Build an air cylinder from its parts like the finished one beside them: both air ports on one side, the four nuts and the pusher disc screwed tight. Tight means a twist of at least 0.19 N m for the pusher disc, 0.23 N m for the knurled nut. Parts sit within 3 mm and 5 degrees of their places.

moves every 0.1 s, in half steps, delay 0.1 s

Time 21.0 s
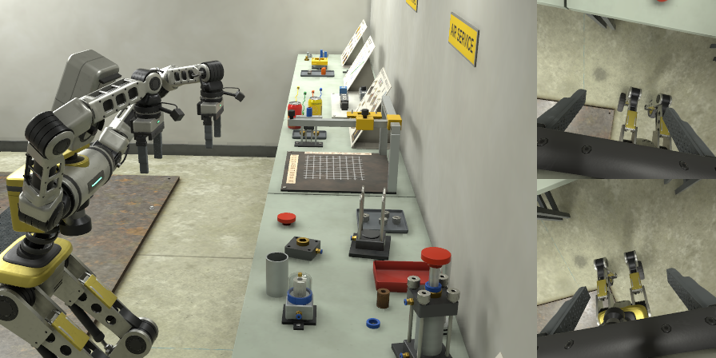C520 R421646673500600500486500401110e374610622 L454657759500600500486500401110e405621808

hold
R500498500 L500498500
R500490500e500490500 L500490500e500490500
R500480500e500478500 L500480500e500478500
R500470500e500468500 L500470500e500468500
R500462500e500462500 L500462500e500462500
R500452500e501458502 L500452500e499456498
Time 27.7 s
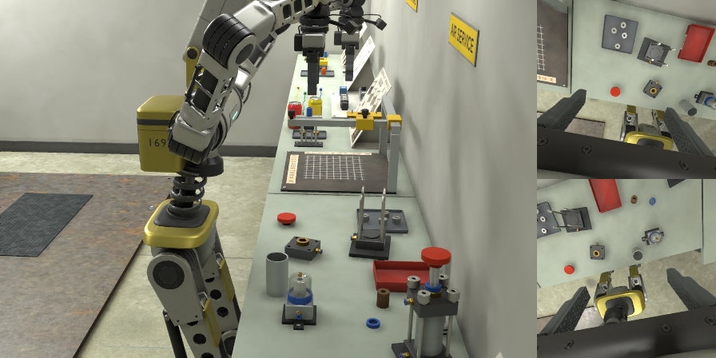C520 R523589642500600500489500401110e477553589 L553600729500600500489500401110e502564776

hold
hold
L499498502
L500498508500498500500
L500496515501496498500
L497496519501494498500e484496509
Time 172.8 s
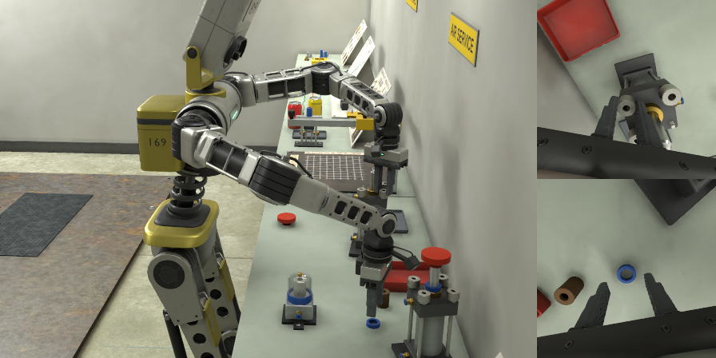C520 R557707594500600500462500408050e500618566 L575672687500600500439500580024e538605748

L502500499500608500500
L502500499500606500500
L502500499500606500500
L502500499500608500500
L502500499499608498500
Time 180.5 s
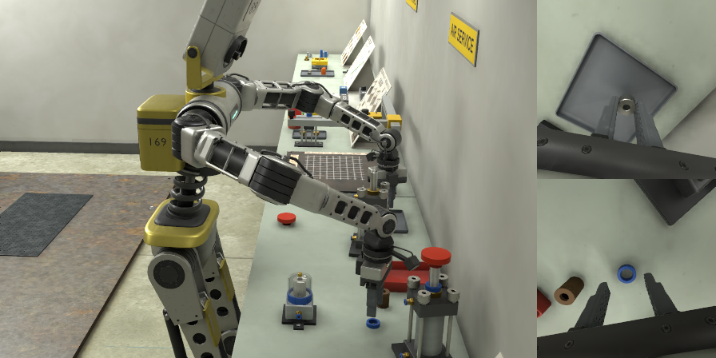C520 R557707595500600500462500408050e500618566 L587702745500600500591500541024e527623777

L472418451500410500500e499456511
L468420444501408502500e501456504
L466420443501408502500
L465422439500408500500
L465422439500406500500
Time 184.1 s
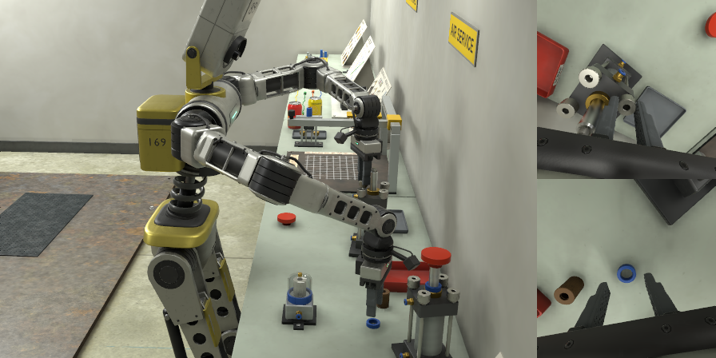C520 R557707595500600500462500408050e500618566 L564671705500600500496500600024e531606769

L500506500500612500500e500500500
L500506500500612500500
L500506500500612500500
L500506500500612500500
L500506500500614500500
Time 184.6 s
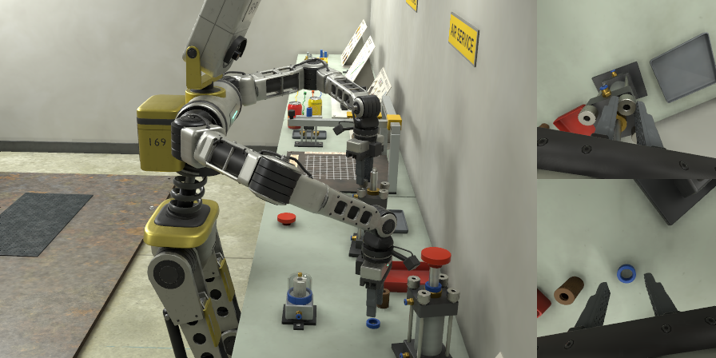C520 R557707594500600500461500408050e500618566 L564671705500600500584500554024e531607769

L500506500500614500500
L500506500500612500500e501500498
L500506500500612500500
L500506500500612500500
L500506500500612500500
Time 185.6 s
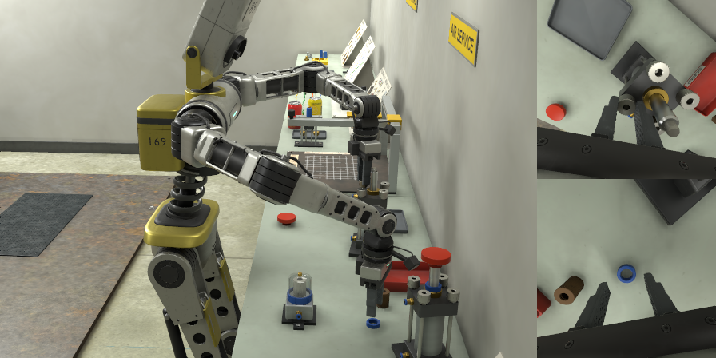C520 R557707595500600500462500408050e500618566 L563671705500600500506500400024e531608769

L500506500500612500500
L500506500500604500500
L500506500500566500500
L500506500500526500500
hold
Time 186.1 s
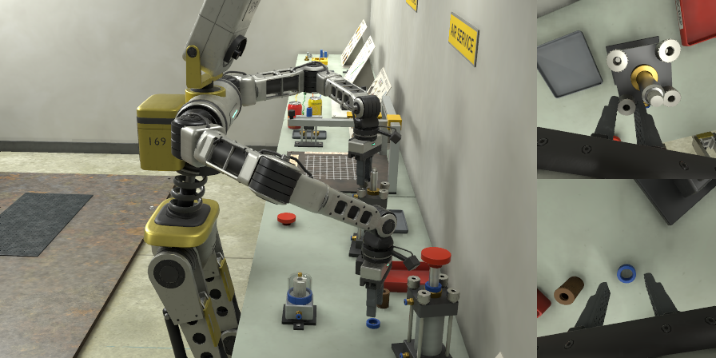C520 R557707595500600500462500408050e500618566 L564671705500600500440500420024e531609769

hold
L500500500
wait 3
L500502500500454500510
L500504500500408500505
L500504500500390500500
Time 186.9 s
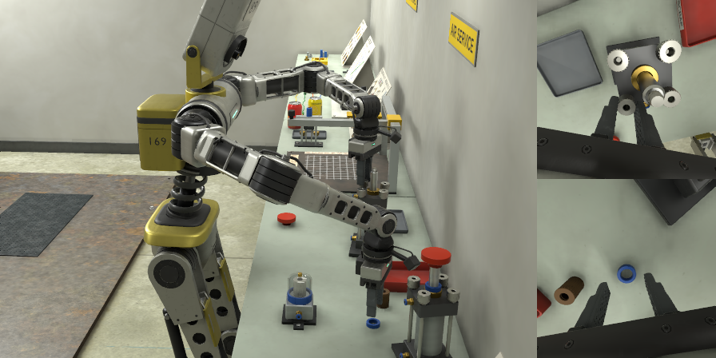C520 R557707595500600500462500408050e500617566 L563671705500600500459500409034e531609769

L500502500500390500500
L500500500500390500500e500494500
L500500500500388500500
L499500498500388500500
L499500498500390500500
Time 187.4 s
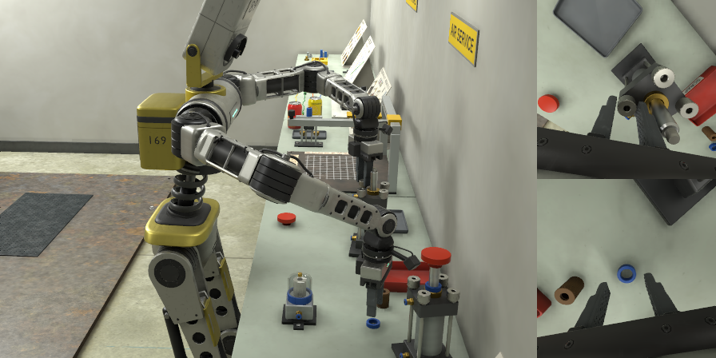C520 R557707594500600500461500408050e500617567 L564671705500600500558500419029e532609769

L502498499500390500500e499492498
L500500500500388500500
L500498500500388500500
L500498500500390500500
L501500502500390500500
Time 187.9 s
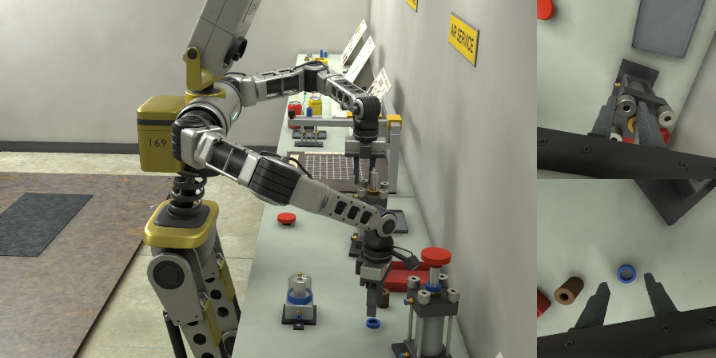C520 R557707594500600500462500408050e500618566 L564671705500600500600500509029e532608769

L500500500500390500500
L500500500499388498500
L500500500499388498500e500492500
L500500500500390500500
L500498500500390500500
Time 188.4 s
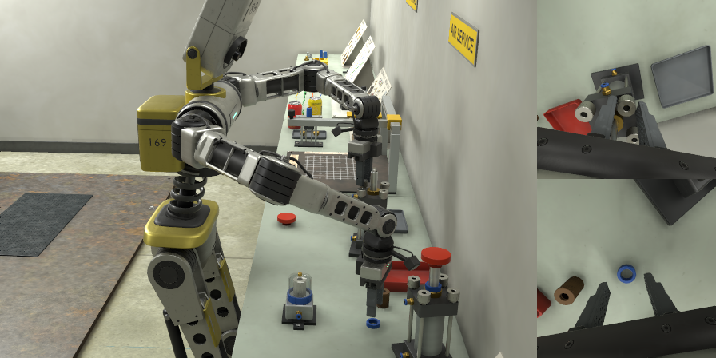C520 R557707595500600500461500408050e500617567 L564671705500600500543500590029e531607769

L500500500500388500500
L500498500500388500500e499490498
L500500500500390500500
L500500500500390500500
L500500500500388500500
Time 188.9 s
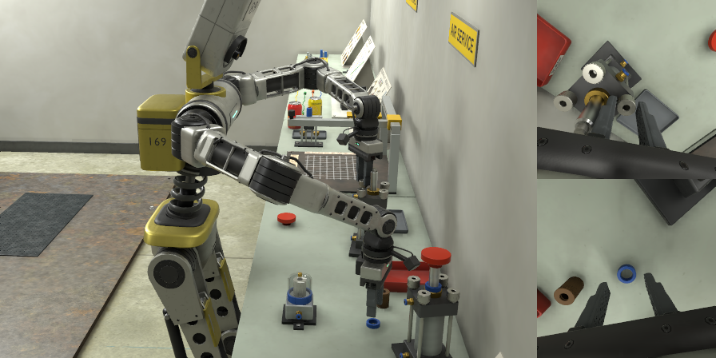C520 R557707594500600500462500408050e500618566 L564671705500600500444500583029e531606769

L500500500500388500500
L500500500500390500500
L500500500500398500500
L500500500500436500500
L500500500500484500471
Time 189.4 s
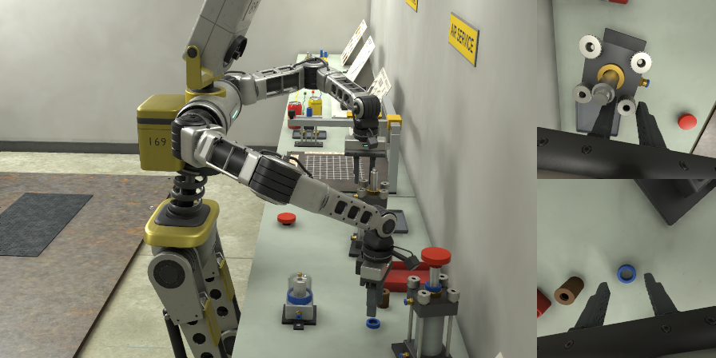C520 R557707594500600500461500408050e500618566 L564671705500600500400500500029e532606769

L500500500500542500500e500496500
L500500500500588500500
L500500500500608500500
L500500500500610500500
L500500500500610500500
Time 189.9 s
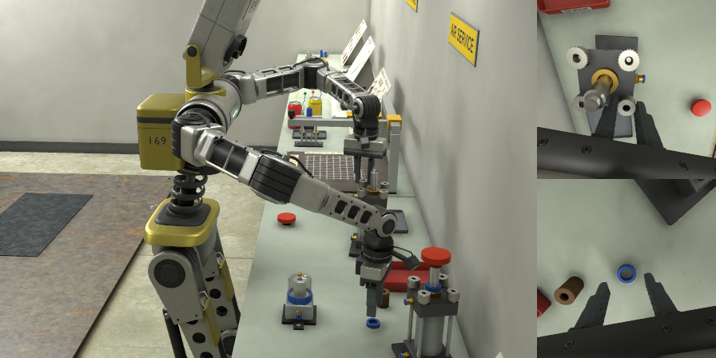C520 R557707595500600500462500408050e500617567 L564671705500600500418500557024e531606769

L500500500500612500500e500502500
L500500500500612500500
L502500499500612500500
L502500499500610500500
L502500499500610500500e500500500
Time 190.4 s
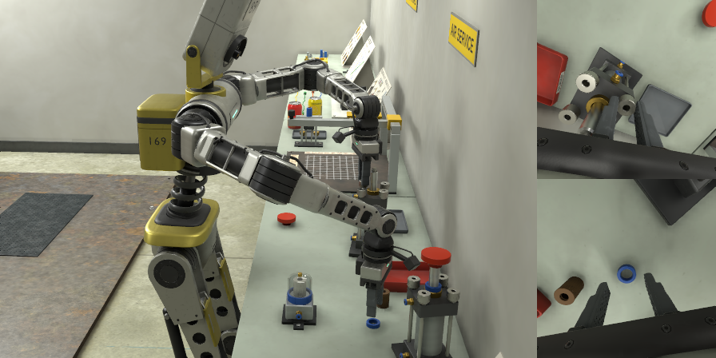C520 R557707595500600500462500408050e500617566 L564671705500600500508500600024e532607769

L502500499500612500500
L502500499500612500500
L502500499500610500500
L502500499500610500500
L500500500500612500500e499498502
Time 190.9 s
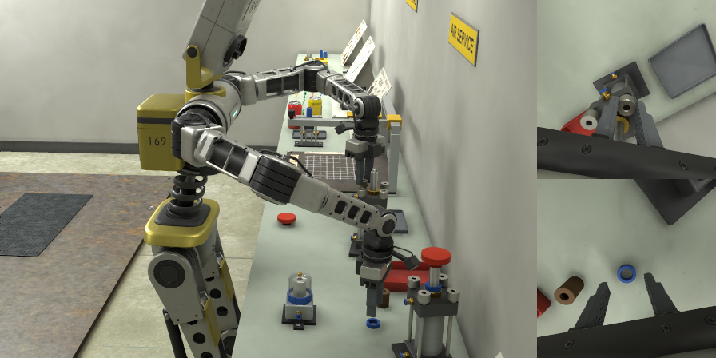C520 R557707595500600500462500408050e500617566 L564671705500600500590500544024e532608769

L500500500500612500500
L500500500500610500500
L500500500500610500500
L500500500500612500500
L500500500500612500500e499498502
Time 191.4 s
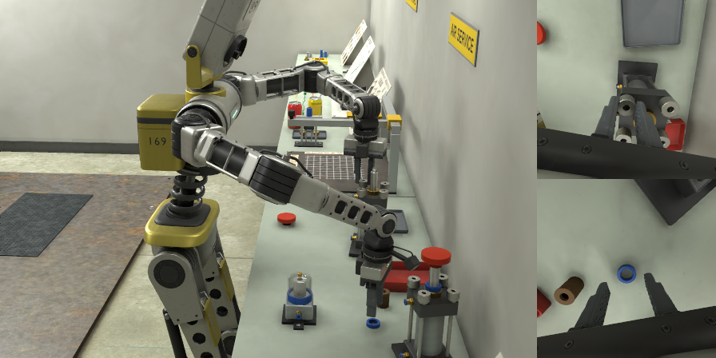C520 R557707594500600500462500408050e500617566 L564671705500600500584500445024e532609769

L500500500500612500500
L500500500500610500500
L500500500500610500500
L500500500500612500500
L500500500501612502500
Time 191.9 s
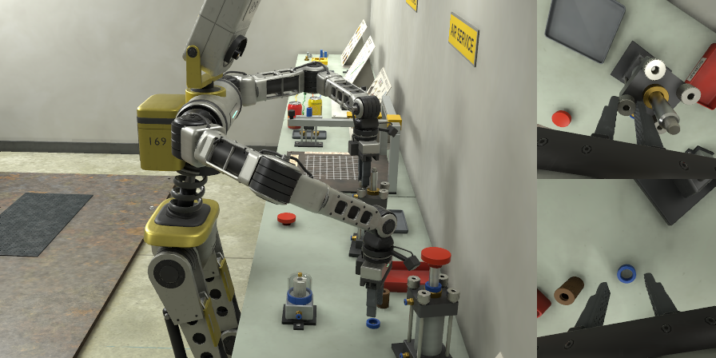C520 R557707594500600500462500408050e500618566 L564671705501600500495500400024e531610769

L500500500501604502500e500496500
L500500500500564500500
L500500500500524500500
L500500500500504500500
hold
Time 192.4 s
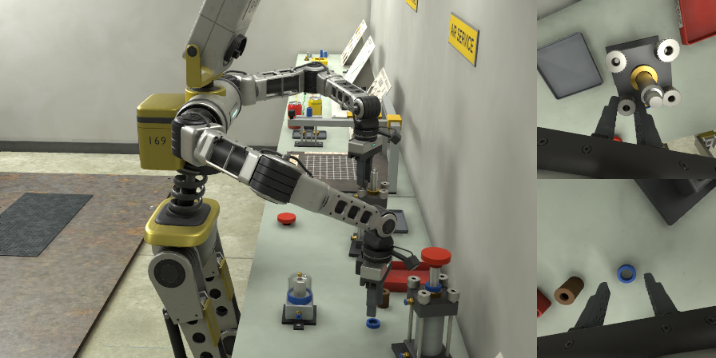C520 R557707594500600500462500408050e500617567 L564671705500600500439500421024e532609769

L500500500500492500510
L500500500500454500505
L500500500500412500500
L500500500500392500500
L500500500500388500500
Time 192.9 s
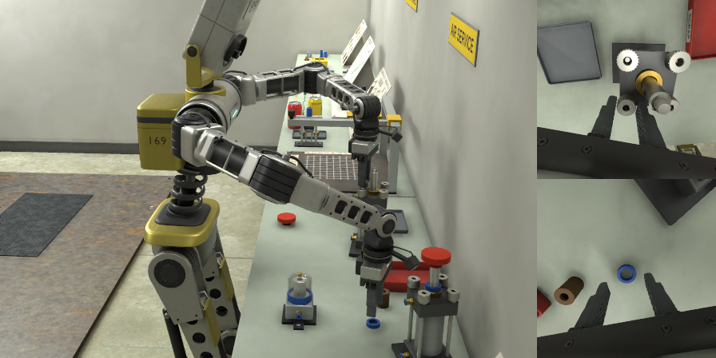C520 R557707595500600500462500408050e500617567 L564671705500600500478500402029e532609769

L500500500500388500500e499494502
L500500500500390500500
L500498500500390500500
L500500500500390500500
L500500500500388500500e499492498
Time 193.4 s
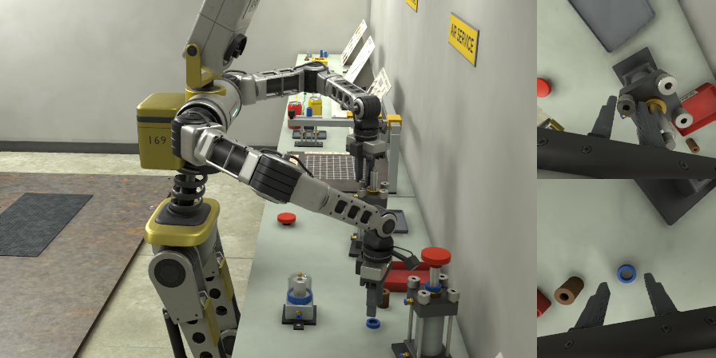C520 R557707594500600500462500408050e500617567 L564671705500600500573500432029e532609769

L500500500500388500500
L500498500500390500500
L500498500500390500500
L500500500499388498500
L502500499499388498500
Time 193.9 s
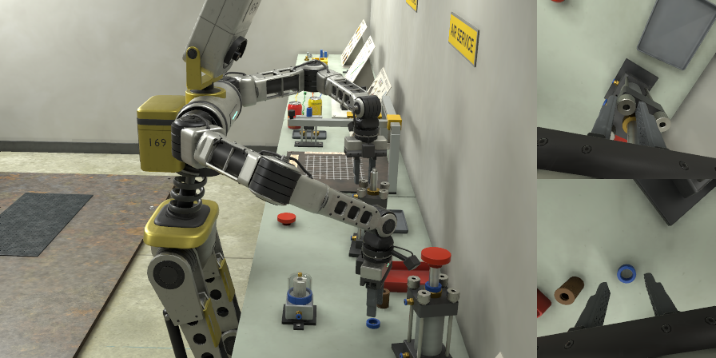C520 R557707594500600500461500408050e500618566 L564671705500600500596500529029e531608769

L500500500500390500500
L500500500500390500500e501494498
L500500500500390500500
L500502500500390500500
L500502500500388500500
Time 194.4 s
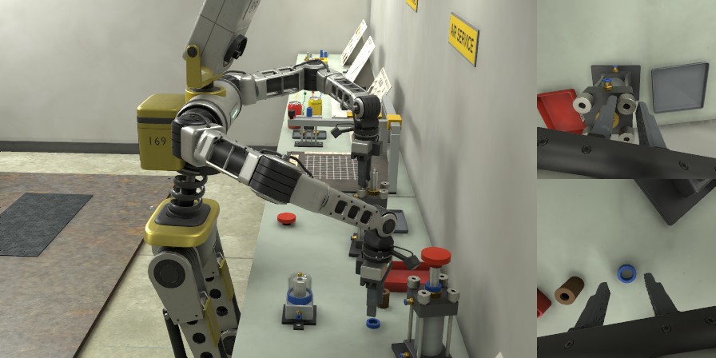C520 R557707595500600500461500408050e500617567 L564671705500600500524500597029e532607769

L500500500500388500500e499490498
L500500500500390500500
L500498500500390500500
L500500500500388500500
L500500500500388500500
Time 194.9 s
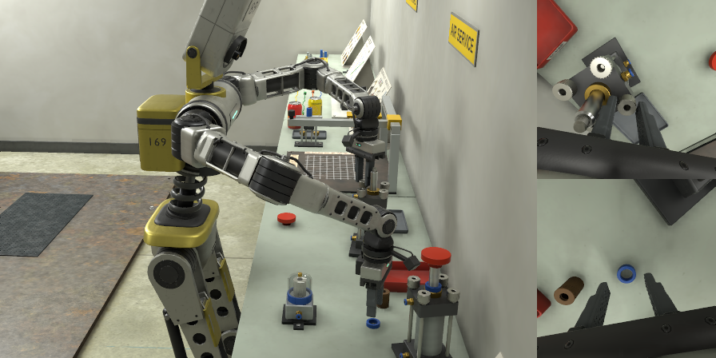C520 R557707594500600500462500408050e500618566 L564671705500600500428500570029e531606769

L500500500500390500500
L500500500500398500500
L500500500500434500500
L500500500500484500471
L500500500500542500500e500496500
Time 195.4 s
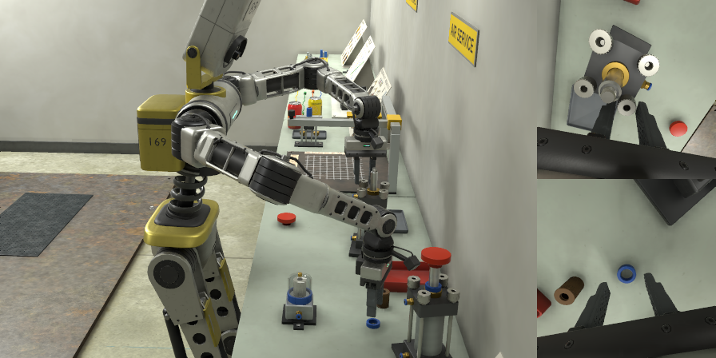C520 R557707594500600500461500408050e500618566 L564671705500600500400500497029e532606769

L500500500500588500500
L500500500500608500500
L500500500500612500500
L500500500500612500500
L500500500500610500500e500502500
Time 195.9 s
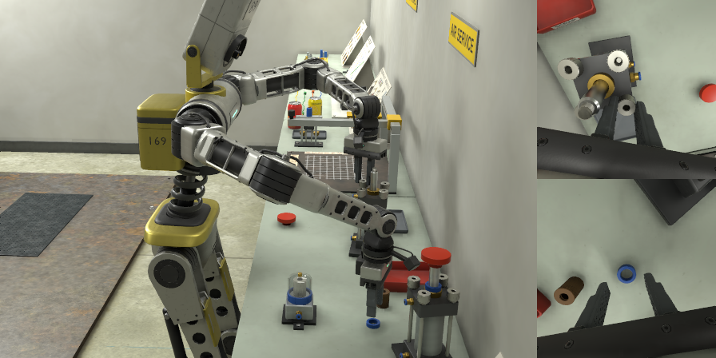C520 R557707595500600500462500408050e500617567 L564671705500600500431500573024e532607769

L502500499500610500500
L502500499500612500500
L502500499500612500500
L502500499500610500500e500498500
L502500499500610500500
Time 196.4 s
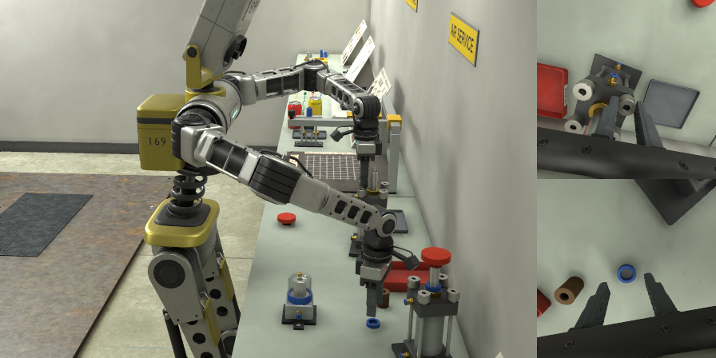C520 R557707595500600500462500408050e500617566 L564671705500600500528500596024e532607769

L502500499500612500500
L502500499500612500500
L502500499500610500500
L502500499500610500500
L500500500500612500500e499498502
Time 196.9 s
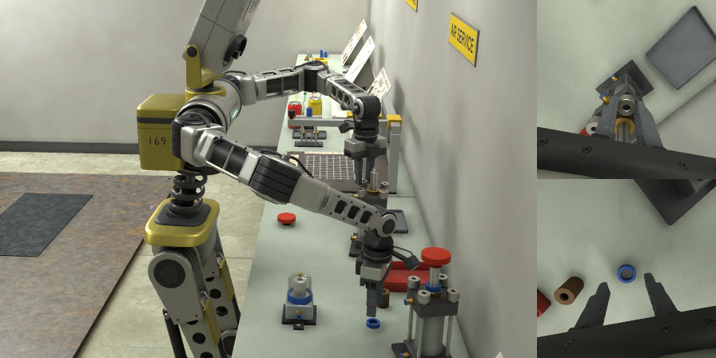C520 R557707595500600500462500408050e500617567 L564671705500600500597500525024e532609769

L500500500500612500500
L500500500500610500500
L500500500500610500500
L500500500500612500500
L500500500500612500500
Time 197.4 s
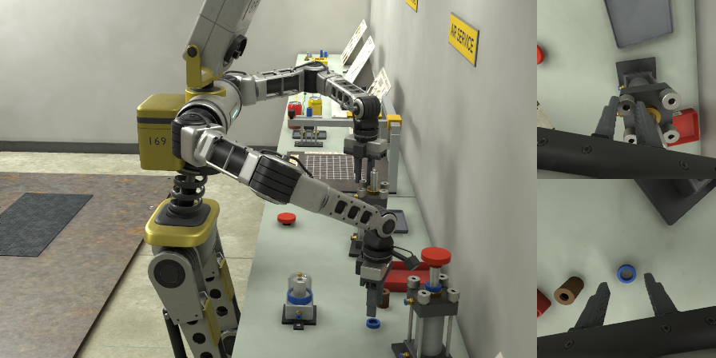C520 R557707595500600500462500408050e500617567 L564671705500600500570500429024e532609769

L500500500500610500500e499496502
L500500500500610500500
L500500500501612502500
L500500500501612502500
L500500500500604500500
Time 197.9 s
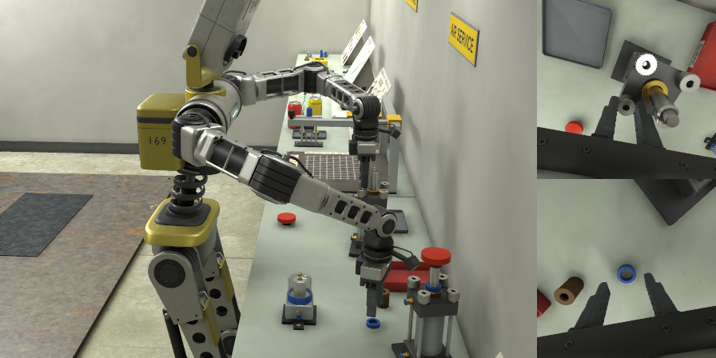C520 R557707594500600500461500408050e500617567 L564671705500600500474500403024e532610769

L500500500500564500500
L500500500500524500500
hold
hold
L500500500500452500510
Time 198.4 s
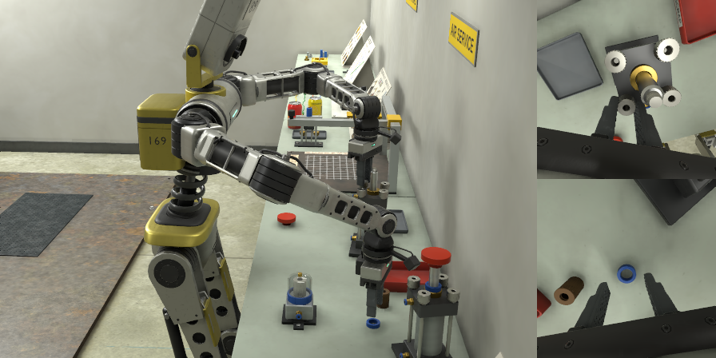C520 R557707594500600500462500408050e500617567 L564671705500600500439500421023e532610769

L500500500500406500505e499492502
L500500500500390500500
L500500500500390500500
L500502500500390500500
L500500500500390500500
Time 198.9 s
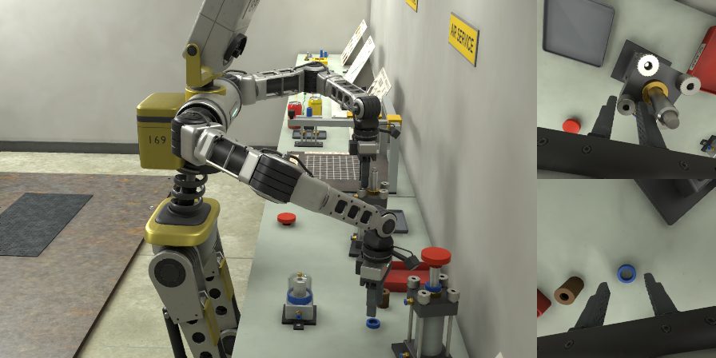C520 R557707595500600500462500408050e500617567 L564671705500600500520500402028e532609769

L500500500500388500500e499492498
L500500500500388500500
L500498500500390500500
L500498500500390500500
L500500500500388500500
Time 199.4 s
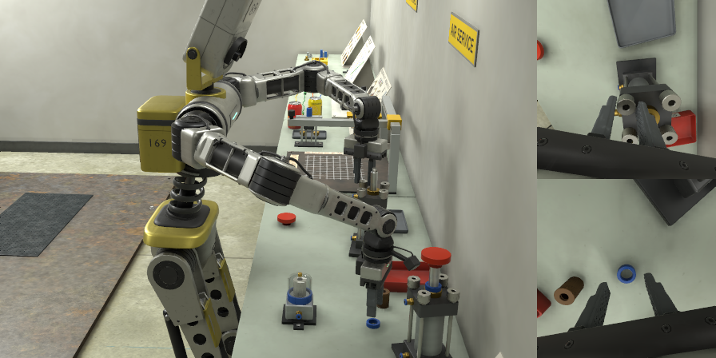C520 R557707594500600500461500408050e500618566 L564671705500600500594500467028e532608769

L500502500500388500500
L500502500500390500500
L500500500500390500500e500492500
L500500500500388500500
L500500500500388500500
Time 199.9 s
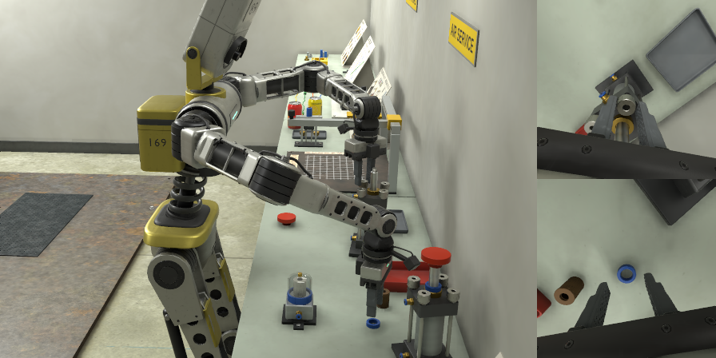C520 R557707595500600500461500408050e500617567 L564671705500600500576500565028e532607769

L500502500500390500500
L500498500500390500500
L500498500500390500500
L500500500500388500500e501488496
L500500500500388500500
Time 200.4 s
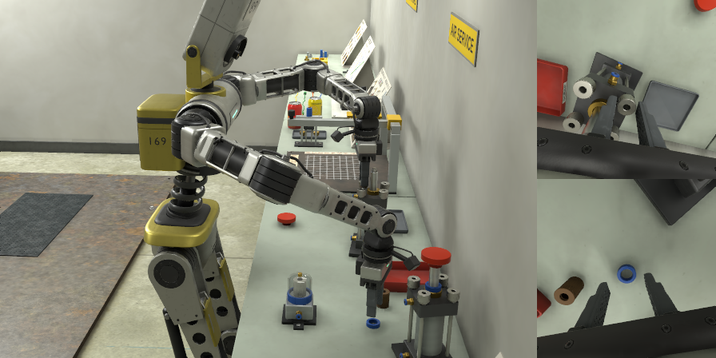C520 R557707595500600500462500408050e500618566 L564671705500600499483500598028e531607769

L500500500500390500500
L500500500500390500500
L500500500500388500500
L500500500500388500500
L500500500501398502500
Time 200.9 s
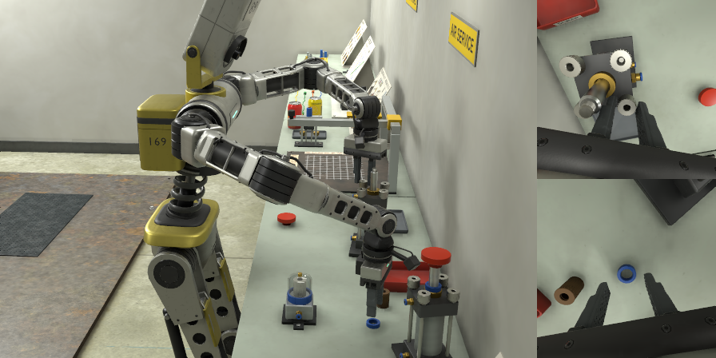C520 R557707595500600500462500408050e500618566 L564671705500600500406501534028e531606769

L500500500501436502500
L500500500500484500471
L500500500500542500500
L500500500500588500500e500498500
L500502500500608500500
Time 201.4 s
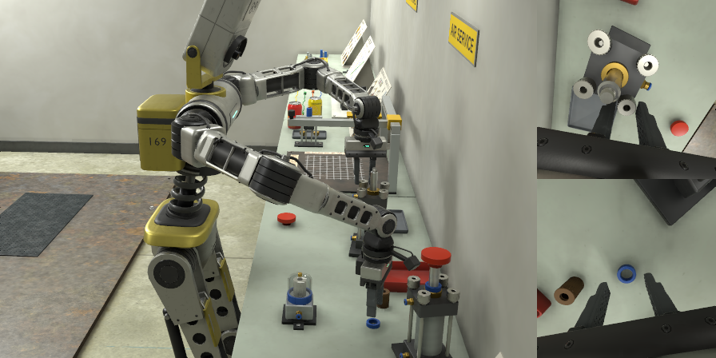C520 R557707594500600500461500408050e500617566 L564671705500600500402500519028e532606769

L500500500500610500500
L500500500500610500500
L500500500500612500500
L500500500500612500500
L500500500500610500500e499498502
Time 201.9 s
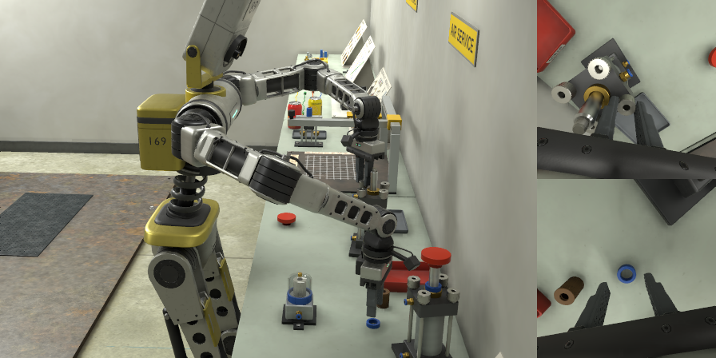C520 R557707595500600500462500408050e500617566 L564671705500600500467500594024e532607769

L500500500500610500500
L502500499500612500500
L502500499500612500500
L500500500500610500500
L500500500500610500500e499498502
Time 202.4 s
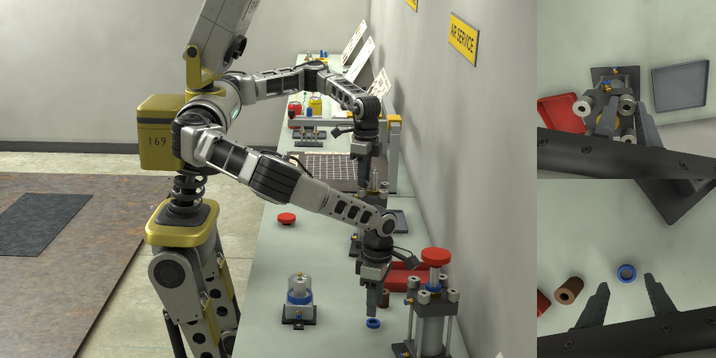C520 R557707595500600500462500408050e500617566 L564671705500600500564500577024e532608769

L500500500500612500500
L500500500500612500500
L500500500500612500500
L500500500500610500500
L500500500500610500500
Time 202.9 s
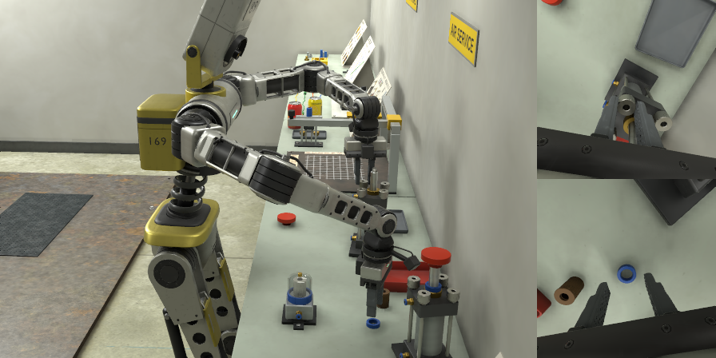C520 R557707595500600500462500408050e500617566 L564671705500600500599500483024e532609769

L500500500500612500500e500500500
L500500500501612502500
L500500500501610502500
L500500500500610500500
L500500500500612500500e500500500
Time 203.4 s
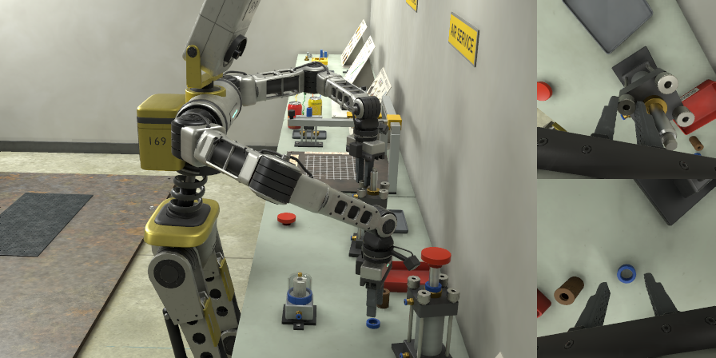C520 R557707594500600500461500408050e500617566 L564671705500600500536500407024e532610769

L500500500500612500500
L500500500500612500500
L500500500500604500500
L500500500500564500500
L500500500500522500500
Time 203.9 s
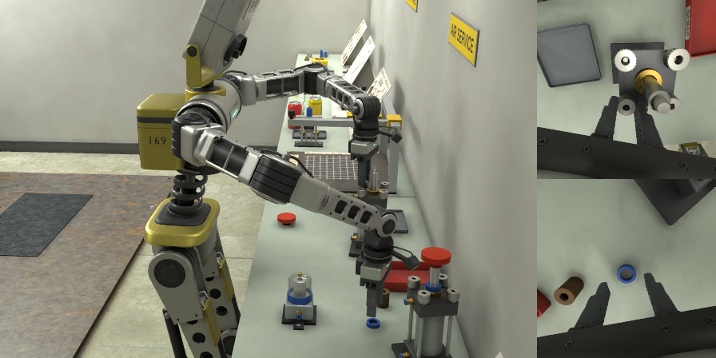C520 R557707594500600500462500408050e500617567 L564671705500600500442500418024e532610769

L500500500500504500500
hold
L500500500500492500510
L500500500500454500504e500494500
L500500500500412500500
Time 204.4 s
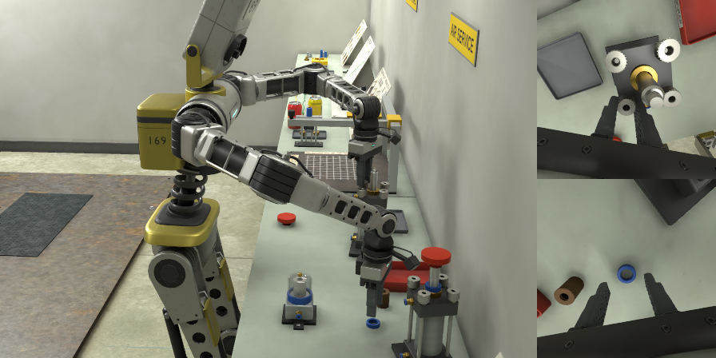C520 R557707595500600500462500408050e500617567 L564671705500600500441500419034e532610769

L500500500500392500500
L500502500500390500500
L500500500500390500500e501494496
L500500500500390500500
L500498500500388500500
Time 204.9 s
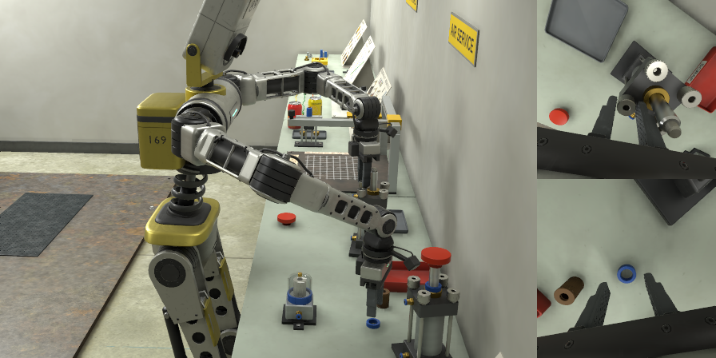C520 R557708595500600500462500408050e500618566 L564672705500600500540500408028e532609769

L500498500500388500500
L500502500500388500500
L500502500500390500500e500494500
L500500500500390500500
L500500500500390500500
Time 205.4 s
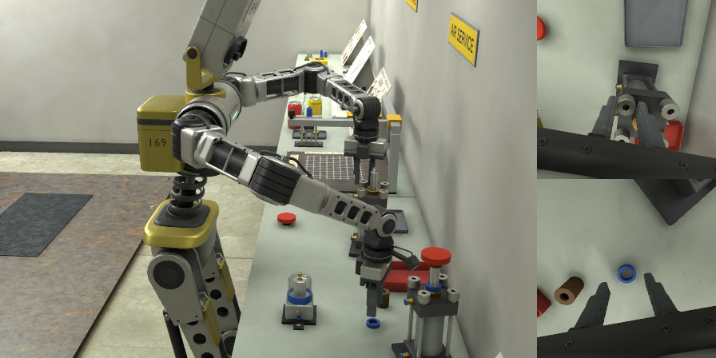C520 R557707594500600500461500408050e500618566 L564672705500600500599500488028e532608769

L500500500500388500500
L500500500499388498500
L500500500499390498500e499492502
L500500500500390500500
L500500500500388500500
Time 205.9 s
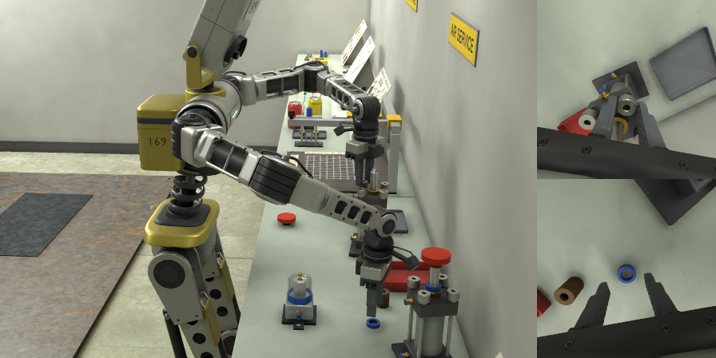C520 R557707595500600500461500408050e500617567 L564671705500600500561500579028e532607769

L500502500500388500500
L500500500500390500500
L500498500500390500500e499492498
L500498500500390500500
L500500500500388500500
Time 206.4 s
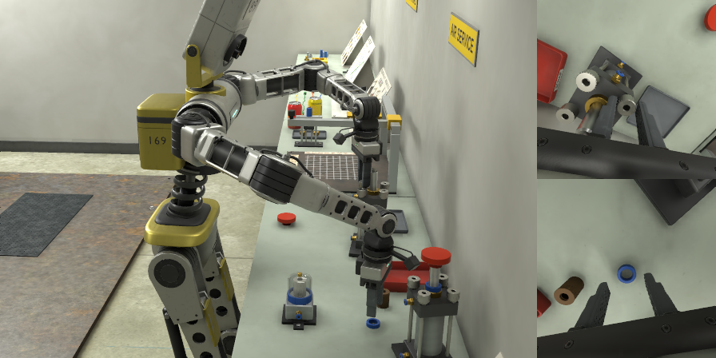C520 R557707595500600500462500408050e500618566 L564672705500600500462500593028e532607769

L500500500500388500500
L500500500500390500500
L500500500500390500500e500494500
L500500500500396500500
L500500500500434500500
